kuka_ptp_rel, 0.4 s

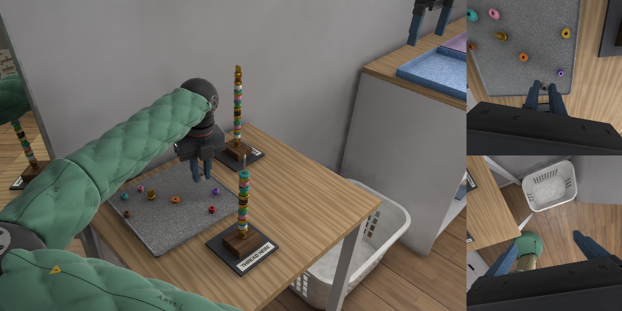R joints -9 123 27 112 -54 91 -146, 594 -441 363, 0 0 -100, 0 -100 0, 110. L joints 101 41 -97 107 97 -87 53, 748 136 94, 0 0 -100, -20 -98 0, 19. Torso joints 478. Base. Camera 106 528 712, 64 -49 -60, -60 -80 1

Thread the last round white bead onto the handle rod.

R: PTP_REL {A1 -0.06, A2 0.04, A3 0.02, A4 -0.05, A5 0.02, A6 -0.01, A7 -0.02}
L: PTP_REL {A1 4.82, A2 1.25, A3 2.92, A4 2.60, A5 5.20, A6 -4.50, A7 1.83}
L: GRIP(16.3)
